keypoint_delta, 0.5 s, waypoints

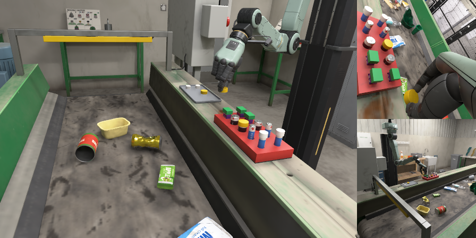R 175 270 904, -17 98 7, -49 -2 -87, 13, tips 19 35 148, 20 79 150, 8 53 76, -14 51 68. Base. Camera 590, 2 41 91, 100 -5 0

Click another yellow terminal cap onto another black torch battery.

R547494411496500485507500508t502514496i502486496m500500500r500500500 B500500500
